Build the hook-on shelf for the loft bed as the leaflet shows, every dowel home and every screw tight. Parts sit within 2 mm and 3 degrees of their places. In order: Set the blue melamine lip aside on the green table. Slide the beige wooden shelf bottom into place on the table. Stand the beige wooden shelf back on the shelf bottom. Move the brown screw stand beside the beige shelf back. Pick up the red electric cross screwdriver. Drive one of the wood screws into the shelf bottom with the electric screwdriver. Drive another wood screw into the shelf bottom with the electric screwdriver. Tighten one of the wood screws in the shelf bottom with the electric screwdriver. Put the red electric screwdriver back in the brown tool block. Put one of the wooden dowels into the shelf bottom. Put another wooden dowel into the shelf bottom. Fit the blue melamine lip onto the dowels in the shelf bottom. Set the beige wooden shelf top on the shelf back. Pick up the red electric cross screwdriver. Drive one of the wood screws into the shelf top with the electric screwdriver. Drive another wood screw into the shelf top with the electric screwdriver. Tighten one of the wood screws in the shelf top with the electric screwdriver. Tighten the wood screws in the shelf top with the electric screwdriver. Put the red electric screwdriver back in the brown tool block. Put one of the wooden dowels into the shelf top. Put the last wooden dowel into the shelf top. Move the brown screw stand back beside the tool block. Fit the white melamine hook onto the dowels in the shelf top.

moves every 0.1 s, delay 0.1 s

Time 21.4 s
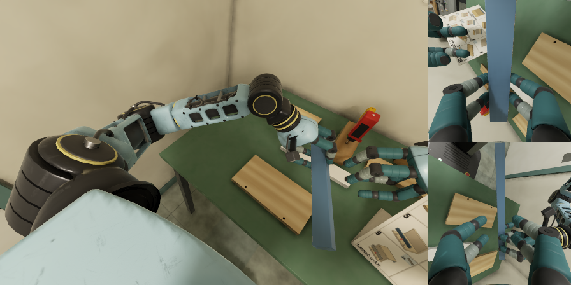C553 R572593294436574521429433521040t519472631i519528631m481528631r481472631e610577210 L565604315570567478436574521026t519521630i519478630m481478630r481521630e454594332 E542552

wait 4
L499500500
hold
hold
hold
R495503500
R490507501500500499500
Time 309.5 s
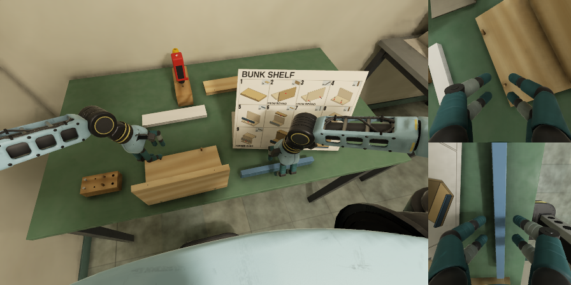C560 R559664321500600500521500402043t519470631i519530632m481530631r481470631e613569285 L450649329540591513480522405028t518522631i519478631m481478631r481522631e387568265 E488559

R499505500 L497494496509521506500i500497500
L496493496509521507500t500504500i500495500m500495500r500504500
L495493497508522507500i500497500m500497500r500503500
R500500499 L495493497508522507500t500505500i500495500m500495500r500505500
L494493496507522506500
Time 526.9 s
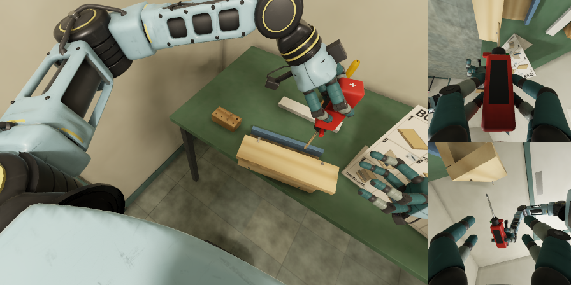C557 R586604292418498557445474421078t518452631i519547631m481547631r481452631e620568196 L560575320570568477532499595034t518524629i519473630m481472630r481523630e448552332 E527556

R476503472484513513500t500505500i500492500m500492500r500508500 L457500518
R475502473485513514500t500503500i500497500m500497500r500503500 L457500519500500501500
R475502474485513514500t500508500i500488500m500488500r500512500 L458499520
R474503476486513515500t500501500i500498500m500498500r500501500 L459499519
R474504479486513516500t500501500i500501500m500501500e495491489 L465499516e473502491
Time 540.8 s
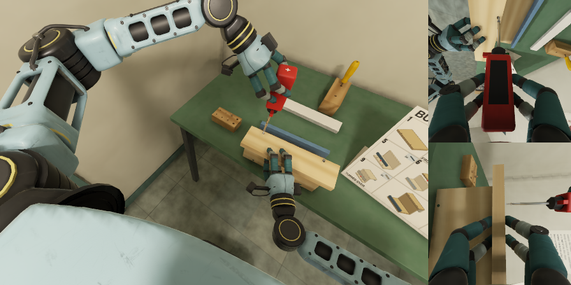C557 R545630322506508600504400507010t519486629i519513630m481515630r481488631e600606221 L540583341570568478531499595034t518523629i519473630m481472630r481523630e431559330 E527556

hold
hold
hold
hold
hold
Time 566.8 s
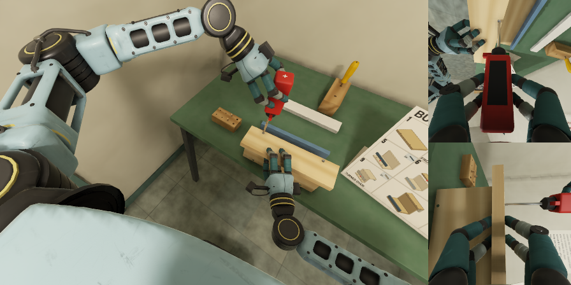C557 R545631323506507600504400507010t518486630i519513630m481514630r481488631e599606222 L540587341570568478531499595034t518523629i519472631m481472630r481523630e430560330 E527556

hold
hold
hold
hold
hold
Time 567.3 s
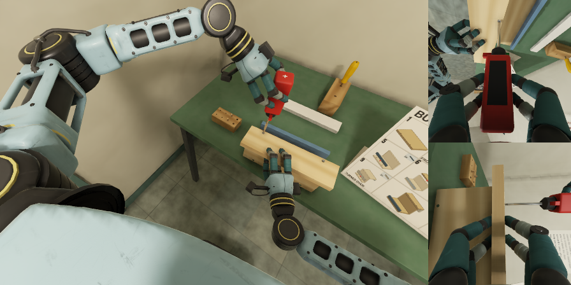C557 R545631323506507600504400507010t518486630i519513630m481514630r481488631e599606222 L540587341570568478531499595034t518523629i519472631m481472630r481523630e430560330 E527556

hold
hold
hold
hold
hold
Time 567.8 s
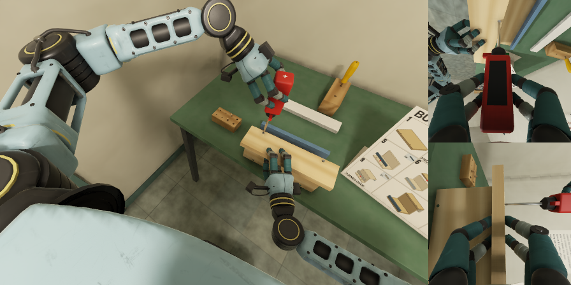C557 R545631323506507600504400507010t518486630i519513630m481514630r481488631e599606222 L540587341570568478531499595034t518523629i519472631m481472630r481523630e430560330 E527556

hold
hold
hold
hold
L500507499
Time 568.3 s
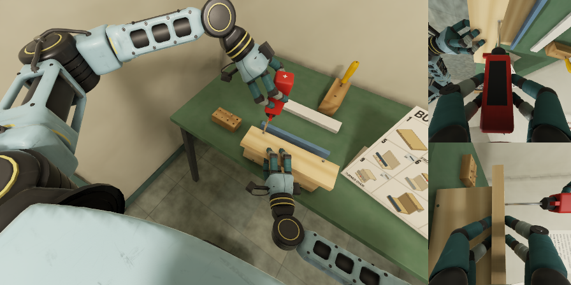C557 R545631323506507600504400507010t518486630i519513630m481514630r481488631e599606222 L540587341570568478531499595034t518522629i519472631m481472630r481523630e430560330 E527556

L500506499
L499504499
L499502499
L498500499
L498499499
L498497499
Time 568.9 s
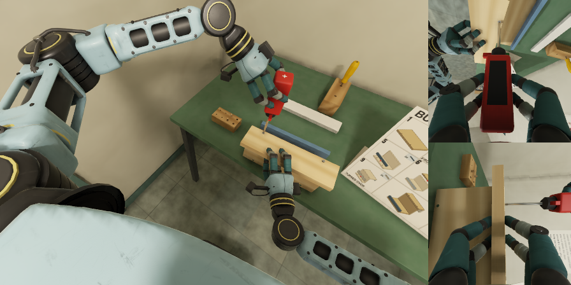C557 R545631322506507600504400507011t518486630i519513630m481514630r481488631e599606221 L540587341570568478531499595034t518523629i519472631m481472630r481523630e429560329 E527556

L499495499
L499490499
L502485497
L514483489
L530484479
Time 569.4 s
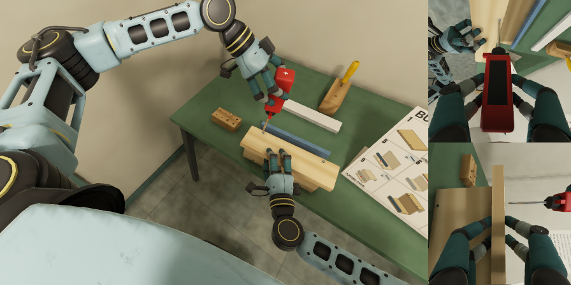C557 R545631322506507600503400507011t518486630i519513630m481514630r481488631e599606221 L540584340569568477532499595034t518523629i519472631m481472630r481523630e429559329 E527556

L543489470e534491508
L550494465499500499500
L554497463
L557498464e550495503
L557499465500501499500
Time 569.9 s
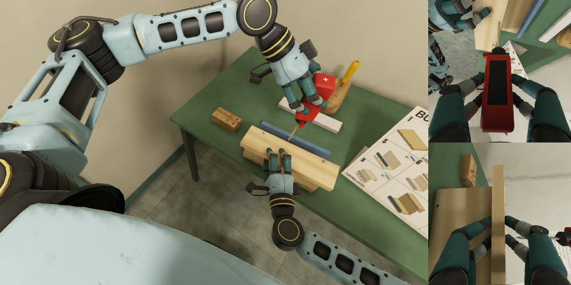C557 R545630322506507600503400507011t518486630i519513630m481514630r481488631e599606221 L558580328570568476532500595034t518523629i519472631m481472630r481523630e443556331 E527556

L553500466e550494497
Re502500503 L544503471
L533505477e531498495
L521507485500499499500
L512504490
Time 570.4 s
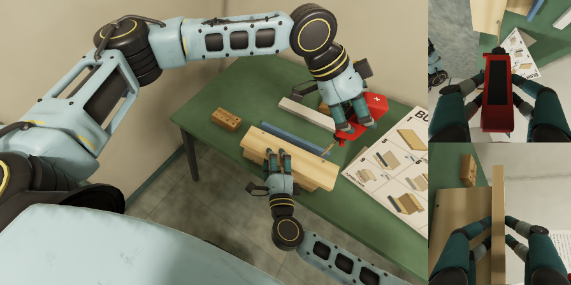C557 R545631322506507600504400507011t518486630i519513630m481514630r481488631e599606221 L579583316570568475533500594034t518523629i519472631m481472630r481523630e464555330 E527556

hold
L501501497
hold
hold
hold
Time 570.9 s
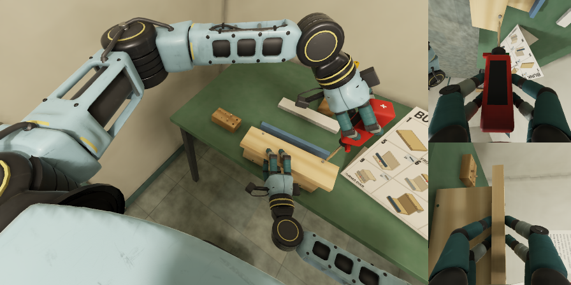C557 R545631322506507600504400507011t518486630i519513630m481514630r481488631e599606221 L580584314570567476533500594034t518523629i519472631m481472630r481523630e465555330 E527556

hold
hold
L498499500
Rr500547453
L498499500
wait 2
L498499500
L498500500
L497501501
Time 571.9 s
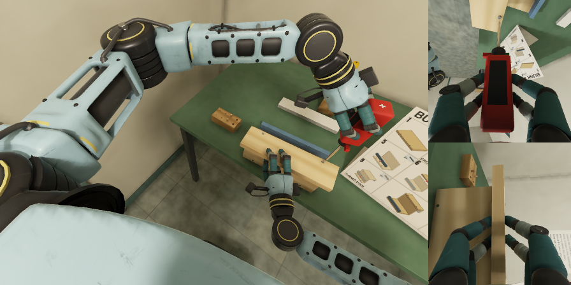C557 R545631322506507600504400507011t518486630i519513630m481514630r481488631e599606221 L580584315570567476533500594034t518523629i519472631m481472630r481523630e465556330 E527556

L497502501
L497502501
L498502500
L499503499
L499503499
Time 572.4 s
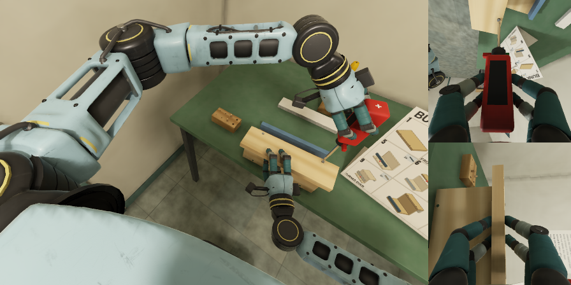C557 R545631322506507600504400507011t518486630i519513630m481514630r481488631e599606221 L579585315570567476533500594034t518523629i519472631m481472630r481523630e464556330 E527556

L499503498
hold
L499502498
L500503499
L500503499500500500500
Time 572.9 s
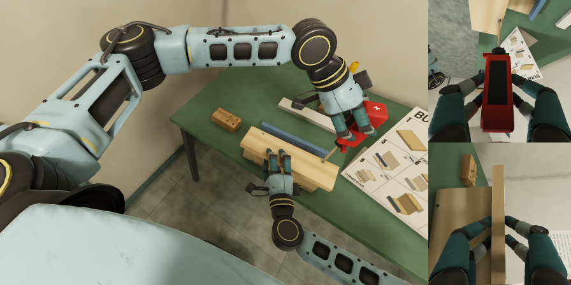C557 R545631322506507600504400507011t518486630i519513630m481514630r481488631e599606221 L579586315570567476533500594034t518523629i519472631m481472630r481523630e464557330 E527556

L500504499
hold
hold
hold
hold
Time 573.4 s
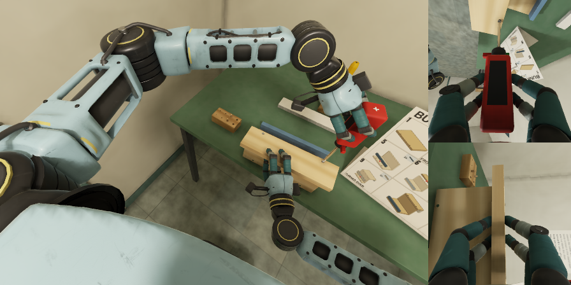C557 R545631322506507600504400507011t518486630i519513630m481514630r481488631e599606222 L579587315571567476532500595034t518523629i519472631m481472630r481523630e464557330 E527556

R499500499500501500500
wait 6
R499500499
hold
hold
hold
hold
hold
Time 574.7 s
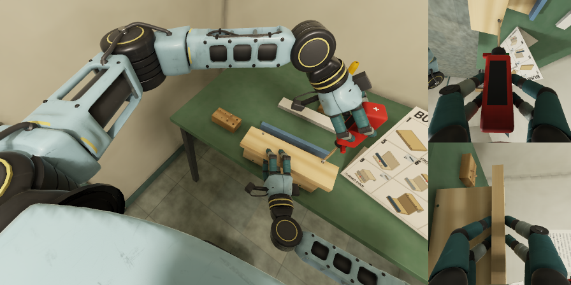C557 R545631322507507600504400506011t518486630i519513630m481514630r481488631e599607222 L579587315571567476532500595034t518523629i519472631m481472630r481523630e464557330 E527556

R498500500
hold
hold
hold
R499500501
hold
hold
hold
Rt501530483i499454456m499454460r500547452
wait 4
R500500500500499500500
hold
hold
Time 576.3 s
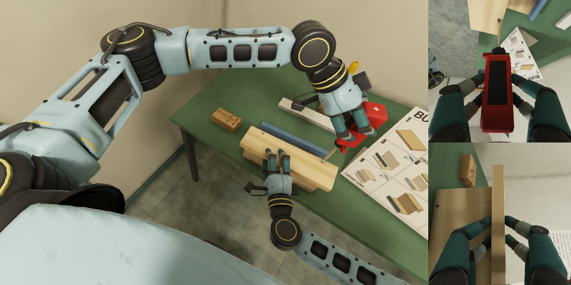C557 R545631322507507600504400506011t519486630i519513630m481514630r481488631e598607222 L579587315571567476532500595034t518523629i519472631m481472630r481523630e464557330 E527556

hold
R500500500499500500500
hold
R500499500
hold
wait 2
